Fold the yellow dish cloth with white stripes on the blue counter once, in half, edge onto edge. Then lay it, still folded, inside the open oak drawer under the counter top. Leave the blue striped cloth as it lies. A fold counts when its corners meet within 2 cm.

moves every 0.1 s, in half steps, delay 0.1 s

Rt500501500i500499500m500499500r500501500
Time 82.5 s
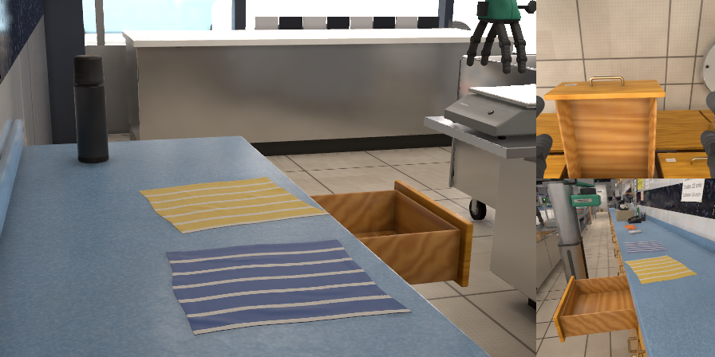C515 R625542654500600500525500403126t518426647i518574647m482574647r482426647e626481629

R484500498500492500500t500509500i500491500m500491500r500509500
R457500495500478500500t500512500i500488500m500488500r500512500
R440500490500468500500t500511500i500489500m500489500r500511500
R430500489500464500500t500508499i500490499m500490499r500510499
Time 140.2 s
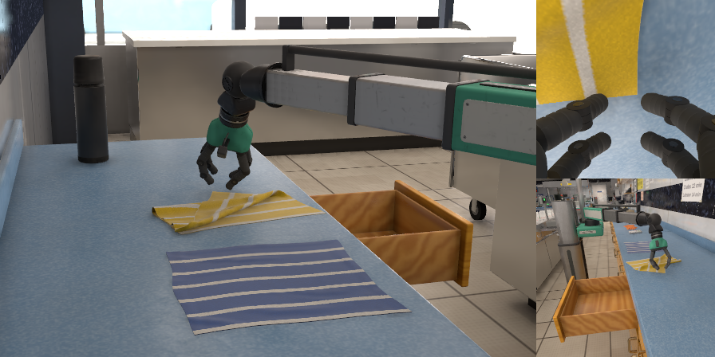C515 R475603630483592537403479508026t519479647i518521647m482520646r482479647e503546587

R498524506462500482500
R499516504465500485500
R495512502469500486500
R495508502474500488500
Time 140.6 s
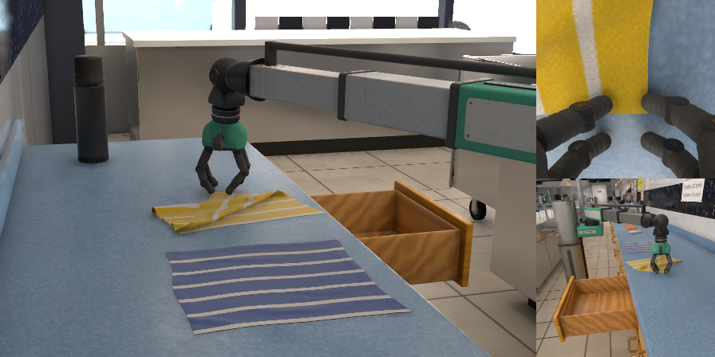C515 R475607630496599510401495511022t518483645i518521646m482520646r482479647e495546604

R496506500486500493500t500495503
R499504497494500498500t500495502i500502501
Rt500495502
Rm500501501
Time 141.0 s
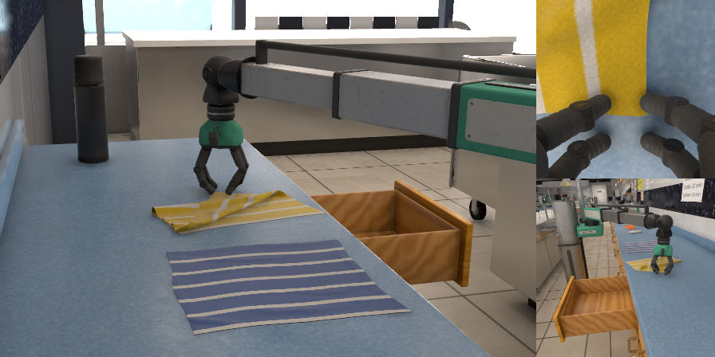C515 R475607630500600500401500511022t518481646i518520645m482520646r482479646e491546611

Rt500499502i500499502m500498501r500503501
R501504498t500505499i500493499m500492498r500509498
R503504497t500513495i500481493m500480493r500520493
R505504498t500523489i500469484m500467484r500532484
R504500500t500523488i500469482m500468482r500531482
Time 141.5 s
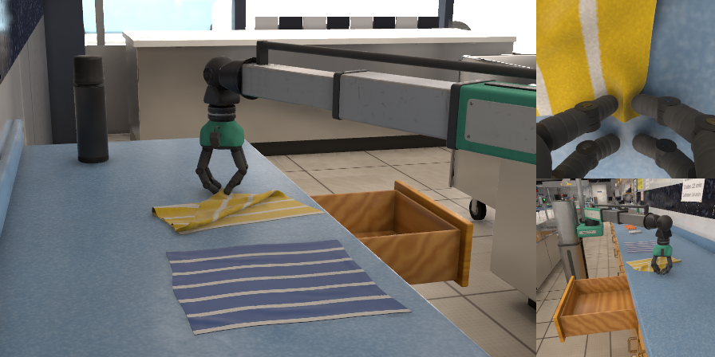C515 R476608630500600499401500511002t518490643i518508642m482508642r482492642e491546611

R506498500t500519490i500474485
R506498500m500476486r500525486
R506500500t500519490i500473485
R504500500i500473484m500475485r500525485
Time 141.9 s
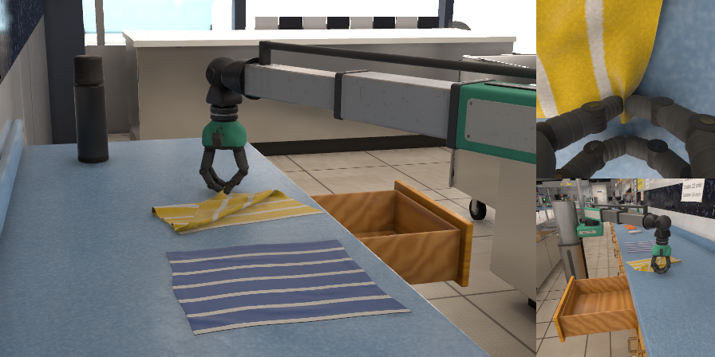C515 R477608630500600500401500511000t518492643i518507642m482505641r482495642e493546611

R503500499t500520489r500525484
Rt500521489i500472483m500474484r500526484
hold
R500500500501500503500
R504498500502500522500t500521488i500471482m500473483r500527483
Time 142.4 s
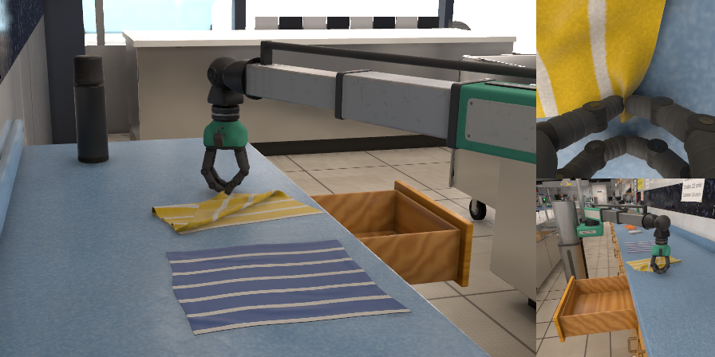C515 R477608629500600500401500511000t518493644i518507643m482505642r482495642e494546610

R509492499504500540500
R511486498504500540500
R514484497504502536500
R524476494505504538500
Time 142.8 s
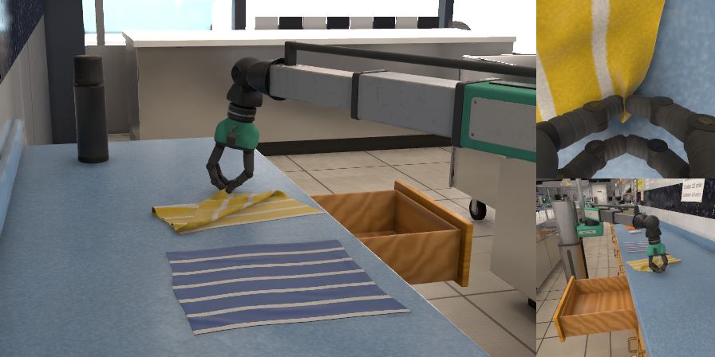C515 R478606629477597502403477511000t518493644i518507643m482505642r482495642e507546608

R536468488504506542500t500522488
R545462483505514543500
R551458478507524539500t500522487i500470481
R555460472507536533500m500472483r500528483
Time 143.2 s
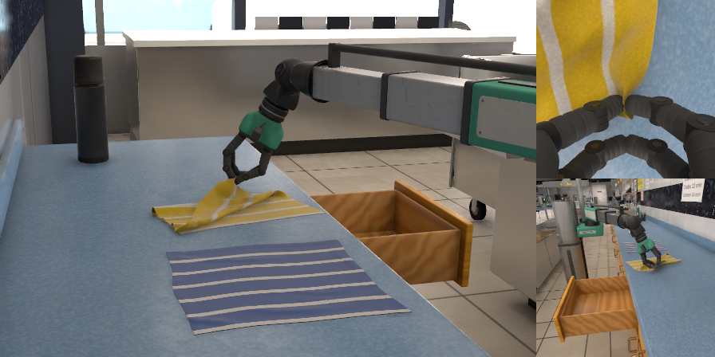C515 R484599627450586509415449515000t518493644i518507643m482505642r482495642e529546601

R559464469509548527500
R558472464510558519500t500522487i500469480m500472482r500528482
R557484462509564510500m500471481
R554496463504564501500
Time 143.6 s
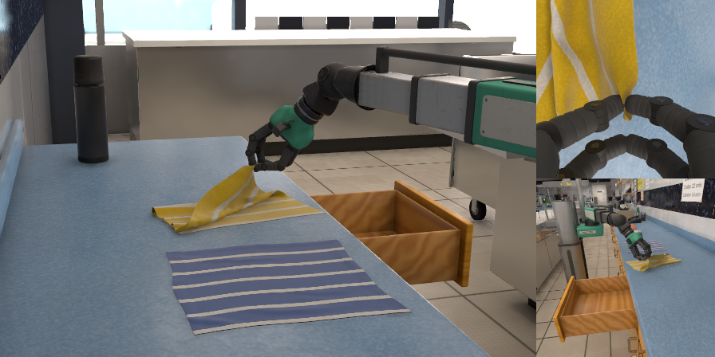C515 R499591620443573538440431541000t518493644i518507643m482505643r482495643e548546572

R556508465498560495500t500523486
R558522466489554489500
R560530465479546488500
R555534467475530486500
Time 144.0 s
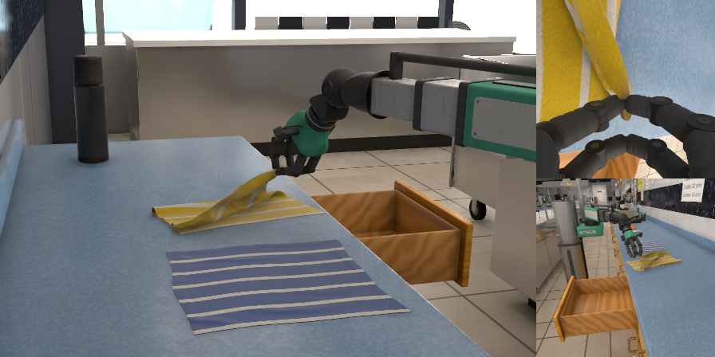C515 R512594612467577555460436566000t518493645i518507643m482505643r482495643e548546558

R548534469475514486500
R540530474474506488500
R529524479478502490500
R515514489488500493500
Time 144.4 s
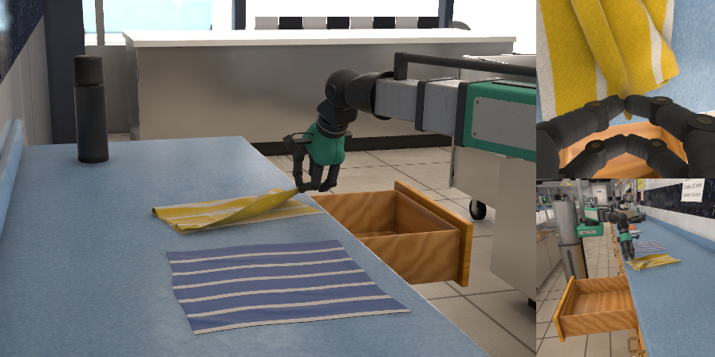C515 R523601605480588542463453580000t518493645i518507643m482505643r482495643e550546559

hold
R500502500498500499500
hold
hold
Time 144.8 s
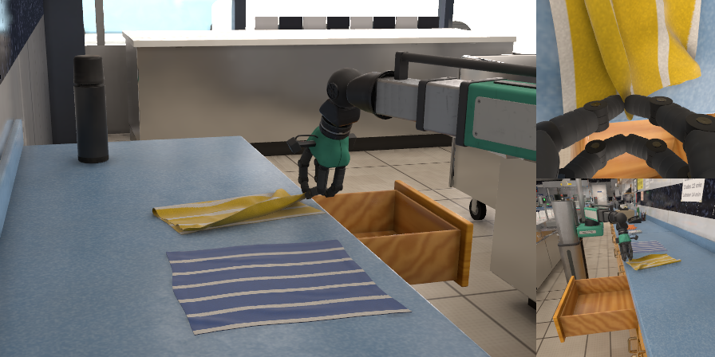C515 R524602604482590539462457582000t518493645i518507643m482505643r482495643e550546560

hold
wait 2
R504508489498502482500
R508512479494506464500
R505512481490508458500
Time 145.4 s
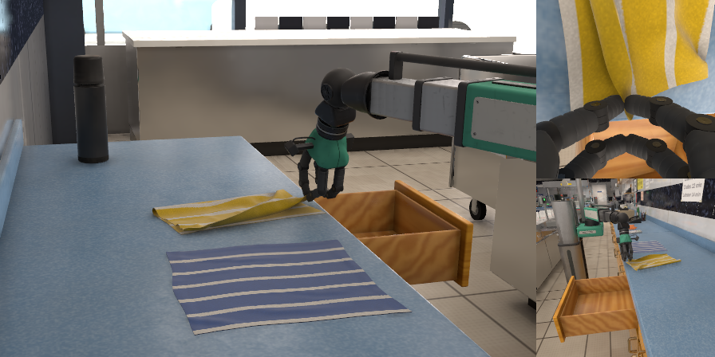C515 R525603602491592538459462583000t518493645i518507643m482505643r482495643e547546560

R504508484483508460500
R500506489477508466500
R500504494474506473500
R501502498477504481500r500529481
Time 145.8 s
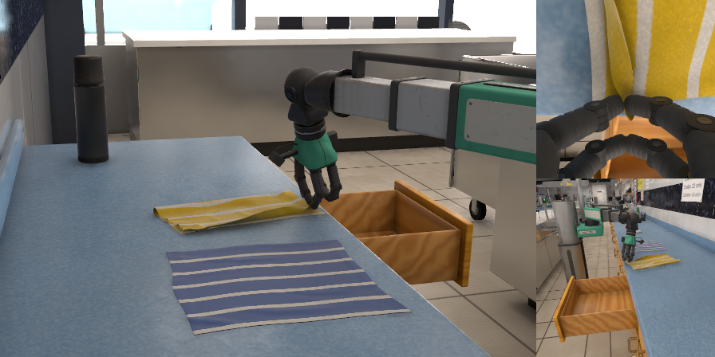C515 R526605599519595524457486589000t518493645i518507643m482505643r482495643e532546564

R500500500481504489500t500523487i500470481m500472482r500528482
R500500500489502494500t500516491i500478488m500480488r500520488
Rt500502498i500495498m500497499r500503499
Rt500492501i500508502m500510503r500490503
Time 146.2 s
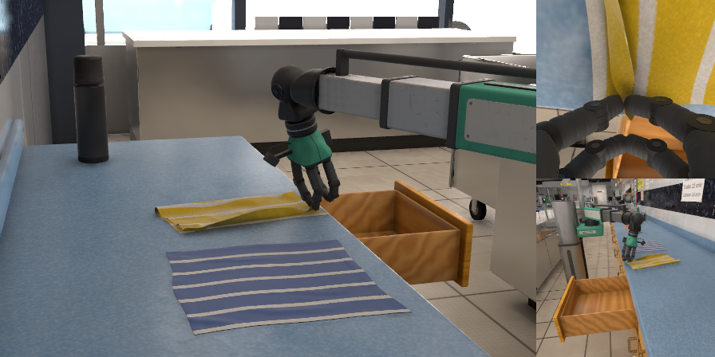C515 R526605598527595513458500591000t518492645i518507643m482505643r482495643e526546571

Rt500491501i500511503m500511503r500489503
Rt500491502i500512504
Rt500496501i500506502
Rt500500501i500501501m500502501r500498501
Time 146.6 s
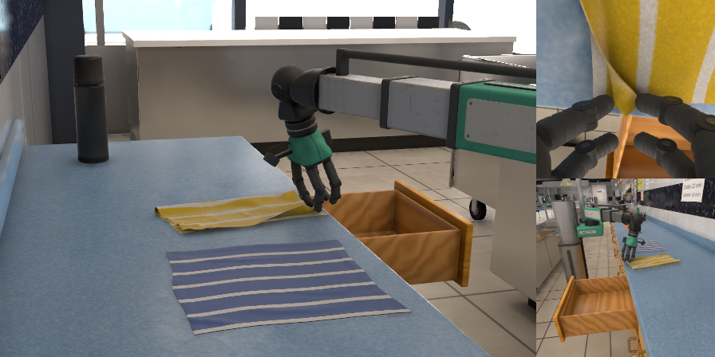C515 R526605598527595513458500591019t518482646i518518647m482515646r482485646e526546571

Ri500499500
R501498492499500497500
R504498484498502495500
R505498481496502494500
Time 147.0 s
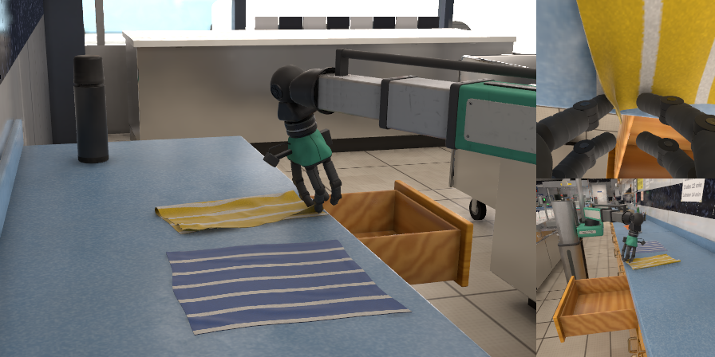C515 R527605596529595512458501591017t518484647i518517647m482516647r482484647e526546570

R508500479495500496500
R508500479496500500500
R509502482495500502500
R507504488495500507500
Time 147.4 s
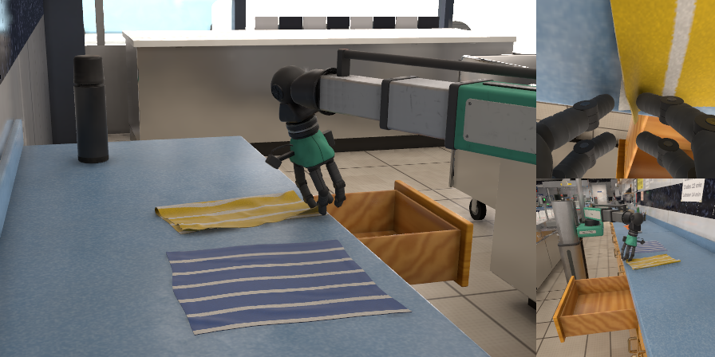C515 R529605592529595508458505591017t518484647i518517647m482516647r482484647e527546568

R505506493499500508500
R502498494507500498500
R500490496517498489500
R500490496525496496500
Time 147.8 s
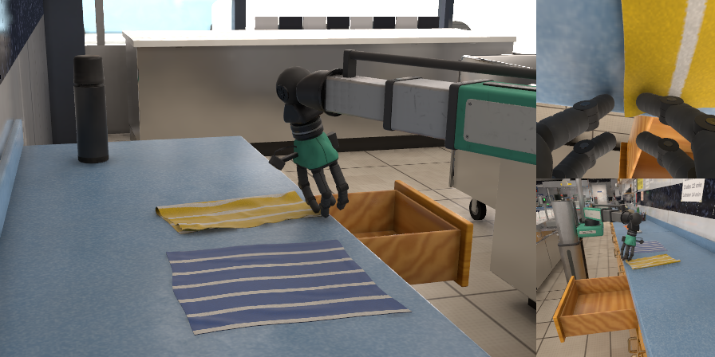C515 R529604591530594514458500591017t518484647i518517647m482516647r482484647e527546564

R500490494530496507500
R500488494531494509500
R497486497530494511500t500496500i500503500m500504500r500496500
R485480501532494512500t500495500i500504500
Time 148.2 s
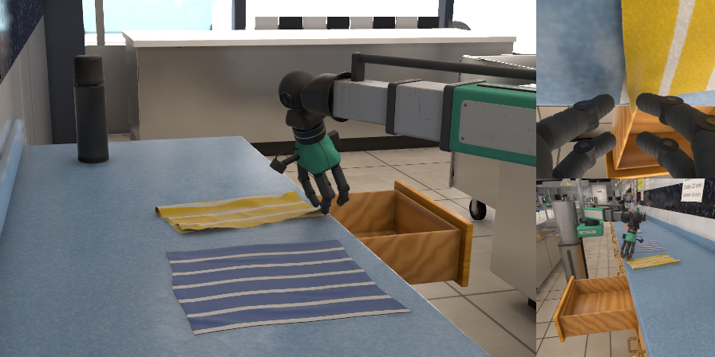C515 R529602590525591533455480587017t518484647i518517647m482516647r482484647e530546553

R470476506534494513500m500504500r500496500
R458476510531492520500
R455478513526490527500
R457484512517490530500
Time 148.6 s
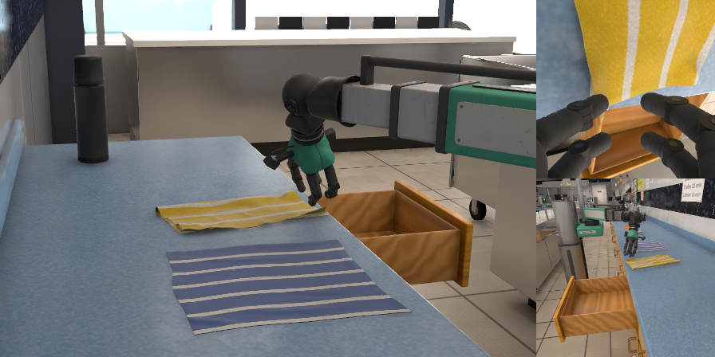C515 R521597593511583555455455577025t518479647i518520647m482521647r482479647e532546543

R466492511507490528500
R482496508502494518500
hold
hold
